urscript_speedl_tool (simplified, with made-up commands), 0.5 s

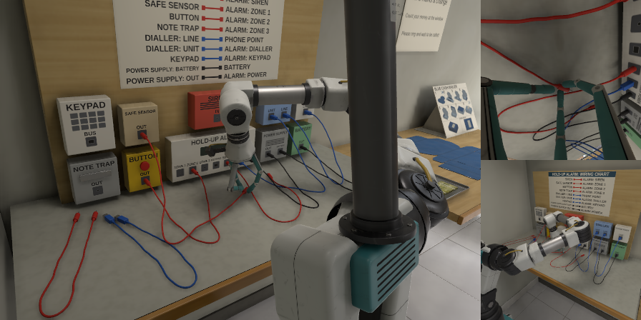R 35 473 895, 13 94 32, 36 -34 87, 15, tips 0 -19 167, 10 4 200, -11 5 201. Base. Camera 495, 2 39 92, 100 -5 0

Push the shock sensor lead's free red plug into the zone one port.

speedl(in_tool([0.079, -0.008, -0.090, -0.01, 0.21, -0.55]), a=5)
rq_move(255)
set_thumb([0.000, 0.000, 0.000])
set_index([0.000, 0.000, 0.000])
set_middle([0.000, 0.000, 0.000])
set_base([0.000, 0.000, 0.000])
